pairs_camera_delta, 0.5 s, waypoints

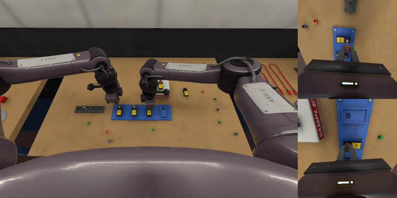R 2 40 717, 0 50 86, 11 86 -50, 13. L -176 12 670, 0 50 87, 0 -87 50, 17. Base. Head 0 60. Camera 702, 0 -50 -86

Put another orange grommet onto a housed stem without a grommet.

R: position x=+0 y=+1 z=+2 rotation rx=+0.0 ry=+29.2 rz=+50.0 grip=-13 | L: position x=-3 y=+13 z=+22 grip=-17 | base forward=+0 left=+0 turn_left=+0.0 | head pan=+0.1 tilt=-0.1
